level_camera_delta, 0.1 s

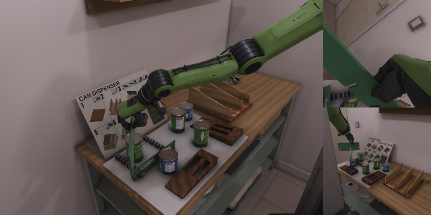R -122 500 702, -4 94 33, -100 -1 -9, 1, tips 14 38 124, 23 53 125, 5 53 124, -10 38 59. Base. Camera 1541, -1 52 86, 100 2 0

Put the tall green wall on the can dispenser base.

R506495508499500501499t502520492i498489495m500492496r500500500 B454500500
